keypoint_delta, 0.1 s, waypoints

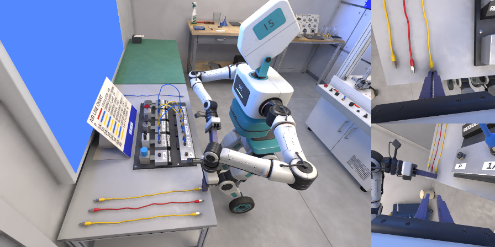R 189 728 630, 6 49 -87, -14 87 48, 24. L 135 803 472, 0 100 0, -15 0 99, 4. Base. Camera 816, 4 65 76, 100 -6 0

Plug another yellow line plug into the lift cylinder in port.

R501502498500500500500500500 L509493498503499503500501512 B500500500
